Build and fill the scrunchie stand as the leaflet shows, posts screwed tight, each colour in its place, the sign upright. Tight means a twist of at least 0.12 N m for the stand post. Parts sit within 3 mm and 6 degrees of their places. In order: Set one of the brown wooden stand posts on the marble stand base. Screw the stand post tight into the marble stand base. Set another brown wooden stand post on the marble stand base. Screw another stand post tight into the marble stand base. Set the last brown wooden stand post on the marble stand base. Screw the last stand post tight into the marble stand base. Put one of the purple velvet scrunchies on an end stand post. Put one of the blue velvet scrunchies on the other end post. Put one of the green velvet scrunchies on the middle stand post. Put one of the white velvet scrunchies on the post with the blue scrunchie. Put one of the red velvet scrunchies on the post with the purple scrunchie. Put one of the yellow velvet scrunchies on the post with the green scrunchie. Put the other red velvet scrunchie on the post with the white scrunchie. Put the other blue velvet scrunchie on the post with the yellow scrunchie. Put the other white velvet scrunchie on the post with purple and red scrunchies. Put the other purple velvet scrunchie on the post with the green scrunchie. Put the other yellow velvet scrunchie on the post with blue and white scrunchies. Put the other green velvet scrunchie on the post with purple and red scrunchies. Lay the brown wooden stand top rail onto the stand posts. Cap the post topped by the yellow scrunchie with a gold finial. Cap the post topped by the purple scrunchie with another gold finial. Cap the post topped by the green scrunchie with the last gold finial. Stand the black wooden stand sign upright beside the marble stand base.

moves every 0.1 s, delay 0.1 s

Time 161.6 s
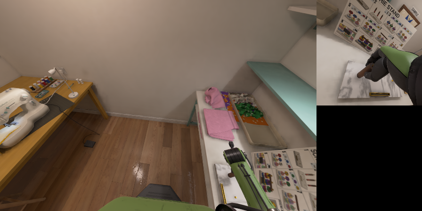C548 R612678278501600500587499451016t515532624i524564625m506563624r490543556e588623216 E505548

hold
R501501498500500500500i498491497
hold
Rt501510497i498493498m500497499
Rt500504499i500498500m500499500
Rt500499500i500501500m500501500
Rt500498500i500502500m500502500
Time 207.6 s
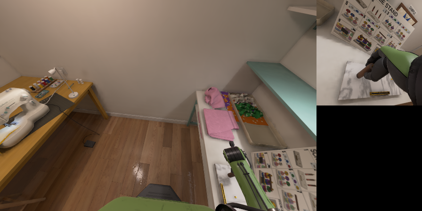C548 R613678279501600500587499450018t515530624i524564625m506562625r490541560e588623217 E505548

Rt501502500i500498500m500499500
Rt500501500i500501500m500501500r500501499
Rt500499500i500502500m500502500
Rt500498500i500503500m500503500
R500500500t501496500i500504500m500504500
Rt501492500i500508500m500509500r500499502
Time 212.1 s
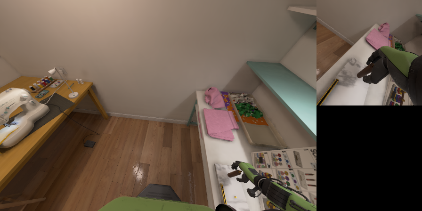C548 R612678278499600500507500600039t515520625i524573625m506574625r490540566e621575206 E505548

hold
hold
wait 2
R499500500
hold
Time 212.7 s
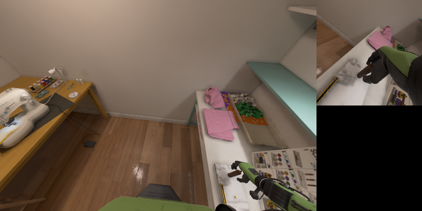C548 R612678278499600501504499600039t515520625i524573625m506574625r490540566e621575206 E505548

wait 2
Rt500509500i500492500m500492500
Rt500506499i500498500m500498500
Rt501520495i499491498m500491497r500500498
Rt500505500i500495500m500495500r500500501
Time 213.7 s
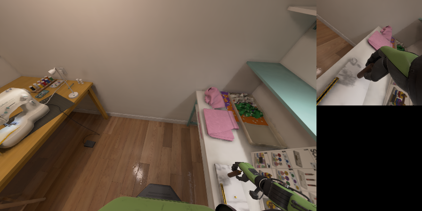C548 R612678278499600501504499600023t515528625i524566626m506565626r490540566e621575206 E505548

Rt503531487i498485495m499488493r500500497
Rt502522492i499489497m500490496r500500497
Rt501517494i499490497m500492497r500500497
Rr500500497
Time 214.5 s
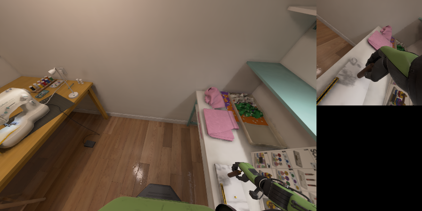C548 R612678278499600500507500600016t515532624i523564625m506563625r490540559e621575206 E505548

R500500500499517500500t502513496i499493498
R500500499499520500500t502512496m500495498
R500500499500520500500i499494498r500501499
R500500499500520500500
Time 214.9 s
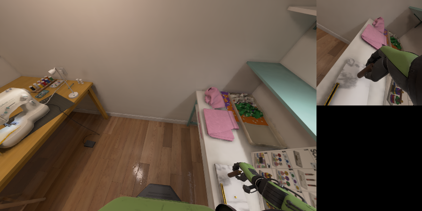C548 R612678278499600499533501595017t515532624i523564625m506564625r490541557e618580202 E505548

R500500499501520500500i499493498r500502499
R500500499501520499500t502515496i499492498m499494498
R500500500500520499500t502516494i499491497m499493497
R500501500500519499500t501517494
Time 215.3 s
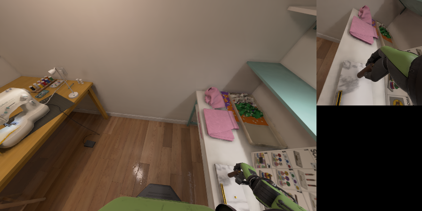C548 R612678278499600500559500581017t516532624i524564625m506563624r490543556e613588198 E505548

R499501500500519500500i498490497m500492497
R499500500500520500500
R500500500500519500500t502518494i498489497
R500500500500515500500
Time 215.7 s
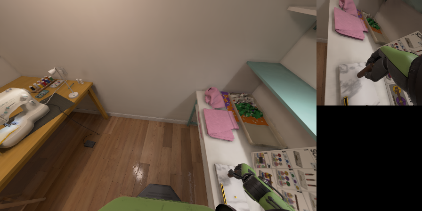C548 R612678278500600501579500561016t515533623i524564625m506563624r490543555e606598197 E505548

R499500500500511500500
hold
Rt502516495i498490497m500493498
R500500500500500500500
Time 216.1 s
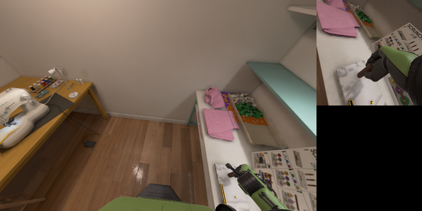C548 R612678278500600501587500550016t515533623i524564625m506563624r490543555e604601197 E505548

Rt502515495
Rt502514496i499491498m500494498
R500501499500503500500t502513496
R500501500499507500500
R499501500499512500500t502512497i498492498m500495499
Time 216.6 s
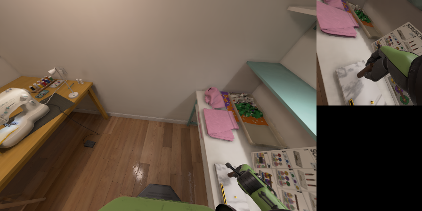C548 R612678278500600501589500546016t515532624i524564625m506563625r490543555e603603198 E505548

R499501500500516501500t501511497i498493498m500496499
R500501500500518501500t501510498
R500501500500519501500t501508498i499494498m500497499
R500501499500519501500t502508498
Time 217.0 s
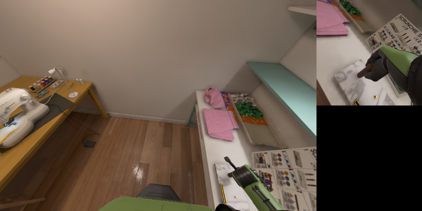C548 R612678278499600501597501522017t515532624i524564625m506563625r490543555e598610200 E505548

R500501499499518501500t502506498i499495498m500498499
R500501499499518501500
R500501499500518500500
R500501499500518500500t501509497i498493498m500497499r500499501
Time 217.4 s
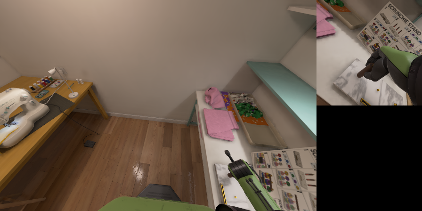C548 R612678278499600501600501496017t516531624i524564625m506563625r490543555e594616205 E505548

R499501499499519500500t501515495i498491497m500494498
R499501499499519500500t501516495i498490497
R499500499500518499500t501517495i498489497m500493498
R500500499500518499500t501518495r500501499
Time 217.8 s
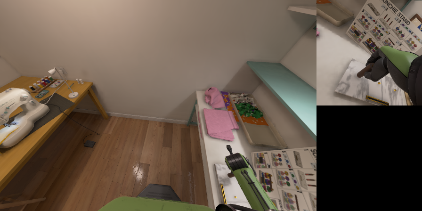C548 R612678278499600501595501470016t516532624i524564625m506563625r490543556e590620211 E505548

R499501499499518499500
R499501499499514499500t501516495m500494498
R499501499500510499500t501513496i499491497m500496498
Rt500509497i499493498m500497499
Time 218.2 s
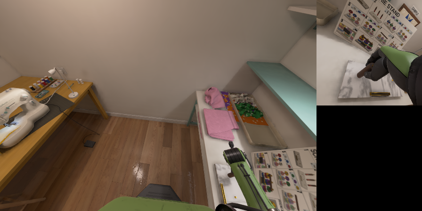C548 R612678278501600501587500451016t516533624i524564625m506563625r490543555e588623216 E505548

Rt500507498m500498499
R500501498499500500500t500506498i499494498
hold
Rt500505499i499495499
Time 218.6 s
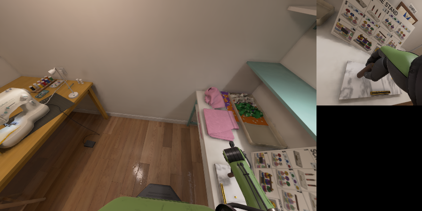C548 R612678278501600500586499450017t516532624i524564625m506563625r490543555e588623216 E505548

R499500499t500502500i499499500m500499500
Rt500499500i500501500m500501500
Rt500498500i500502500m500503500
Rt500497500i500503500m500504500
R500500500t500496500i500504500m500505500
Rt500491500i500508500m500508500r500498504
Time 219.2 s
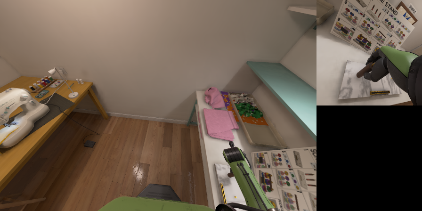C548 R612678278501600500586499450025t516528624i524568625m506567625r490543555e588623216 E505548

Rt499492500i500505500r500497506
Rr500498507
Rr500499506
Rr500500505
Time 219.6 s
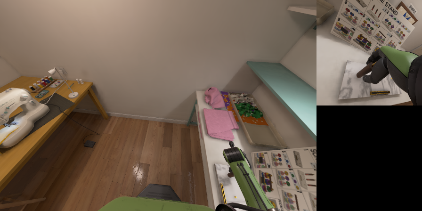C548 R612678278501600500586499450038t515521624i524573625m506573625r490541563e588623216 E505548

hold
Rr500500502
R500500500500497500500
R500500500500492501500
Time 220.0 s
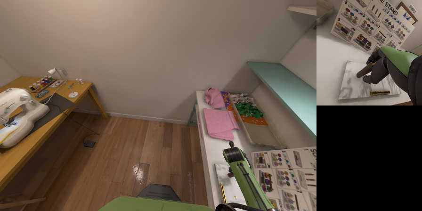C548 R612678278501600500587500451038t515520624i524573625m506574625r490541566e588623216 E505548

R500500499500486501500
R500500500501482501500
R500499500501481501500
R501499500500480500500
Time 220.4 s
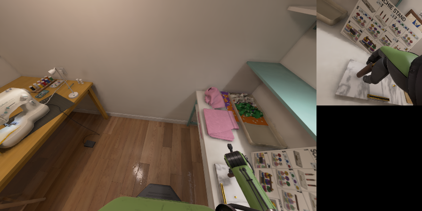C548 R612678278499600501596501473038t515520624i524573625m506574625r490541566e591620210 E505548

R500500500500480500500
R500500500500480500500
R500500501500480500500
R500500500500480500500
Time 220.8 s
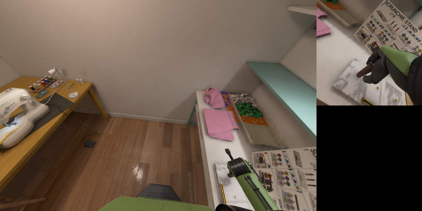C548 R612678278499600500600501503038t515520624i524573625m506574625r490541566e595615204 E505548

R499501500500480500500
R500500500501480500500
R500500500501480499500
R500500500500480499500
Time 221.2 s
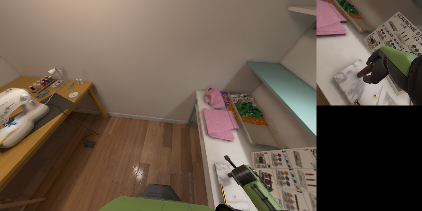C548 R612678278500600500595500532038t515520624i524573625m506574625r490541566e600607199 E505548

R499500500500480499500
R499500500500480500500
R500500500500480500500
R500500499500481500500
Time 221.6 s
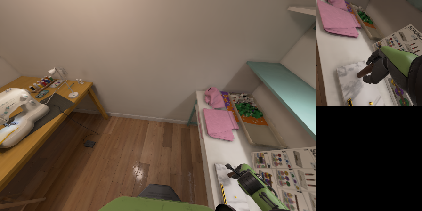C548 R612678278501600500581499559038t515520624i524573625m506574625r490541566e606599197 E505548

R500500499500481500500
R500500500500480500500
R500500500500480501500
R500500500500480501500
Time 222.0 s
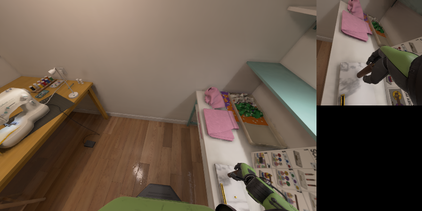C548 R612678278500600500561500579038t515520624i524573625m506574625r490541566e613589198 E505548

R500500500499480500500
R501500500499480500500
R500500500500480500500
R500500500500481500500
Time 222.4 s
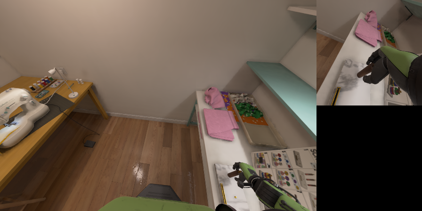C548 R612678278500600499534500594038t515520624i524573625m506574625r490541566e618581202 E505548

R500500500500481500500
R500500500501481500500
R500500500501485500500
R500499500501489500500
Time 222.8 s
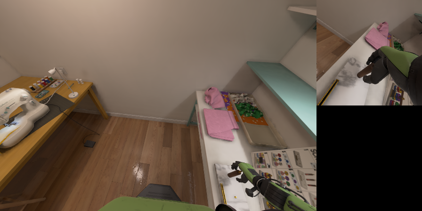C548 R612678278501600500509499600038t515520624i524573625m506574625r490541566e620576205 E505548

hold
hold
hold
Rt500508500i500492500m500492500
Rt500504500i499498500m500499500
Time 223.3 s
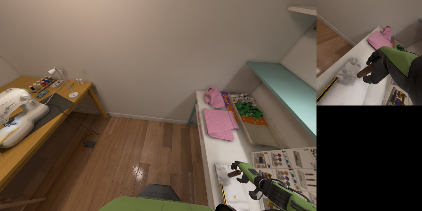C548 R612678278501600501504499600036t515521624i524572625m506572625r490541566e621576205 E505548

Rt501519496i499491498m500492498r500500498
Rt500504500i500495500m500495500r500499500
Ri500496500m500496500
Rt500494501i500503501m500497501r500500501
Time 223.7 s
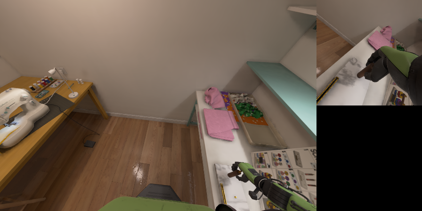C548 R612678278501600501504499600021t515530624i524565625m506565625r490540566e621576205 E505548

Rt501507498i499497499m500497499r500501500
Rt502524492i498488497m499490496r500500498
Rt504537483i498481493m499484492r500500497
Rt503528488i498486495m499487494r500500497
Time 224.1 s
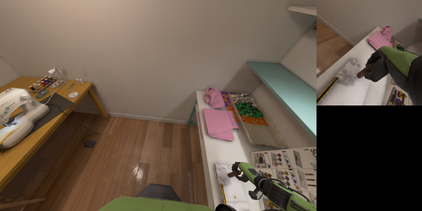C548 R612678278501600501504499600016t516533623i523564625m506563624r490540564e621576205 E505548

Rt502520492i499488496m500490496r500500497
R499500501500502500500t501517494i498490497m500491497r500500497
R500500501499505500500m501492497r500500497
R500500500499510500500t501516495i498491498m500493498r500500497
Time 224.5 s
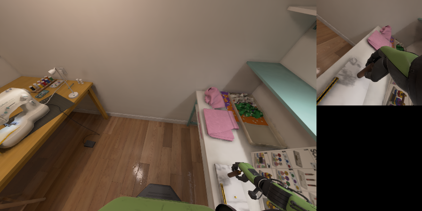C548 R612678278501600501508499600016t515532623i523564625m506563624r490540561e620576205 E505548

R499500500499515500500r500501497
R499500500499519500500t501515496i499492498m500494498
R500500499500520500500t502516495r500501498
R500500499500520500500t503515496i499493498r500501498
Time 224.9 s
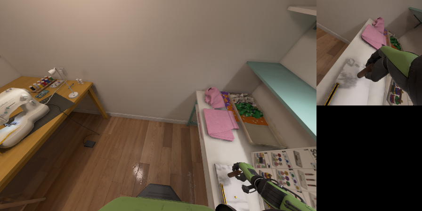C548 R612678278500600499532500595016t514532624i524563625m506563625r490541558e618580202 E505548

R500500499500520500500t503513496i499494498m500495498
R499500499501520500500t502511497r500501499
R499501500501520500500t502509497i499495498m500495498r500501499
R499500500500519499500m500496498
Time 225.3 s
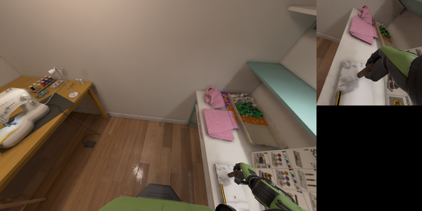C548 R612678278500600500559500581017t515532624i524564625m506564625r490542556e613588198 E505548

R499500500500519499500
R499500500500520500500t502512496i498492498m500494498
R500500500500520500500t502516495i498490497m500492497
R500500500500517500500t503518494i498489497m500490497
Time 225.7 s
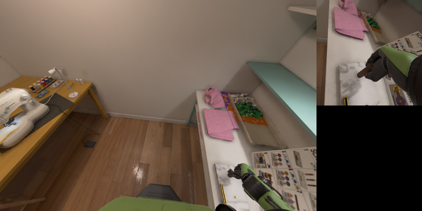C548 R612678278500600500580500561016t515533623i524564625m506564624r490543555e607598197 E505548

R500500500500513500500
R500500500500508500500m499491497
Rt502516495i498490497m499492497
Rt502515495i498491497
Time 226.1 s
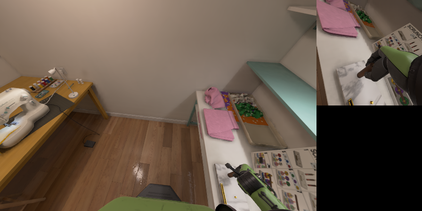C548 R612678278500600500587500550016t516533624i524564625m506563625r490543555e604602197 E505548

Rt502514495m500494497
Rt502513496i499492498m500494498
R500500499500502500500t502512496
R500500499500505500500t502513496
R500500500500510500500
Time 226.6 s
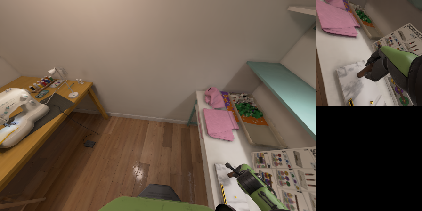C548 R612678278500600500588500548016t516532624i524564625m506563625r490543555e603603197 E505548

R500500500499514500500t501512496m500495498
R500500500499517501500
R500500500500518501500
R500500499500518501500t501511497i498493498
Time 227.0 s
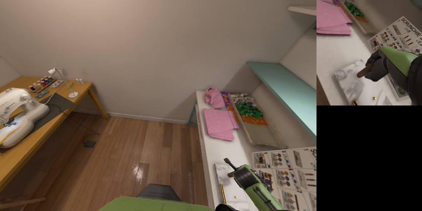C548 R612678278499600500596501529016t516532624i524564625m506563625r490543555e599609200 E505548

R500500499500518501500
R500500499499518500500
R499500499499518500500
R499500499500518500500
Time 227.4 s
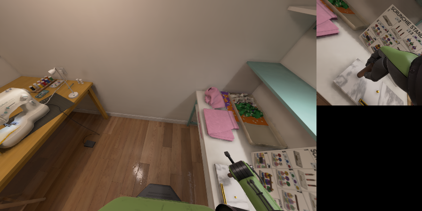C548 R612678278499600500600501502017t516532624i524564625m506563624r490543555e594616205 E505548

R500500499500518500500
R500500499499518500500
R499500499499518499500m501496499
R499500499500518499500
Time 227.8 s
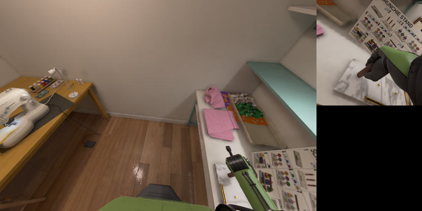C548 R612678278499600500597501476017t516532624i524564625m506563624r490543555e591620211 E505548

R499500499500518499500
R499500499499516499500
R499500499499512499500t500510497m500497499
R499500499500507499500
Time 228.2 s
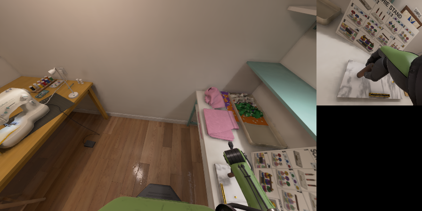C548 R612678278500600500588500453017t516532624i524565625m507563625r490543555e588623216 E505548

Rt499509497
hold
hold
Rt500505499i499496499m500498499
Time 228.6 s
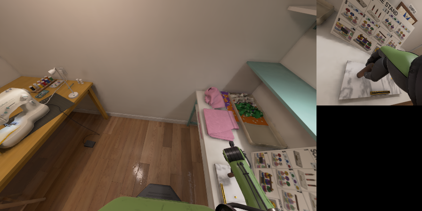C548 R612678278501600500586499449018t516531624i524565625m507563625r490543555e588624217 E505548

Rt500501500i501500500m500500501
Rt500499500i500502500m500502500
Rt500497500i500503500m500503500
Rt500496500i499504500m500504500
Rt499491500i500507500m500508500r500499503
Rt499492500i500506500m500507500r500498506
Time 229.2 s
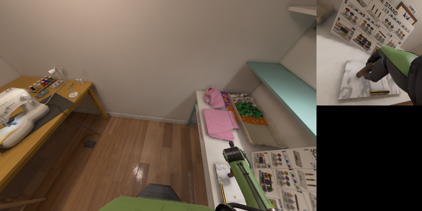C548 R612678278501600500586499450025t516528624i524569626m507567625r490543555e588624217 E505548

Rm500506500r500498508
Rt499497500r500498506
Rr500499505
hold
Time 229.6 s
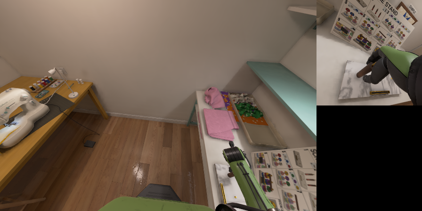C548 R612678278501600500586499450038t515521624i524574626m507574625r490540564e588624217 E505548

hold
R500500500500498500500
R500500500500495501500
R500500499500490501500
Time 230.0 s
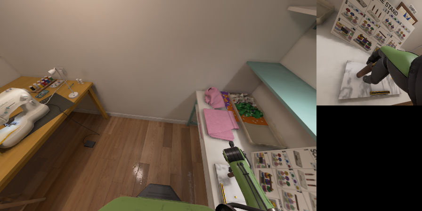C548 R612678278500600500587500452039t515520624i524574626m507574625r490540566e588623216 E505548

R500500499500484501500
R500500500500481501500
R500500500500480501500
R500500500501480501500
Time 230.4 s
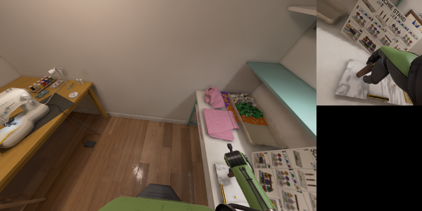C548 R612678278499600500596501473039t515520624i524574626m507574625r490540566e591620210 E505548

R500500500501480500500
R500500500500480500500
R500500500500480500500
R500500501501480500500
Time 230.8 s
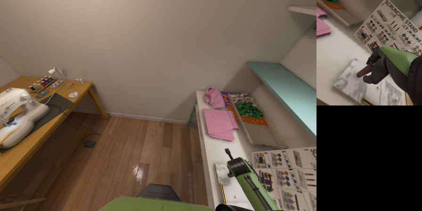C548 R612678278499600499600501503039t515520624i524574626m507574625r490540566e595614204 E505548

R500500500501480500500
R500501500500480499500
R500500500500480499500
R499500500501480499500
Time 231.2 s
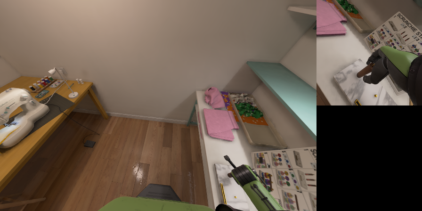C548 R612678278500600499595501532039t515520624i524574626m507574625r490540566e600607199 E505548

R499500500501480500500
R500500500500480500500
R500500500500480500500
R500500500500480500500
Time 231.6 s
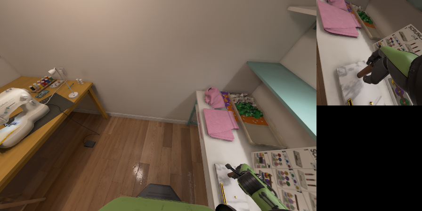C548 R612678278501600500581499559039t515520624i524574626m507574625r490540566e607598197 E505548

R500500500500481500500
R501500499500481500500
R501500499500480501500
R500499500500480501500
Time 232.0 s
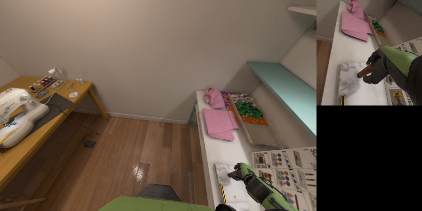C548 R612678278501600500561500579039t515520624i524574626m507574625r490540566e613588198 E505548

R500499500499480500500
R500499500499480500500
R500500500500480500500
R499500500500480501500
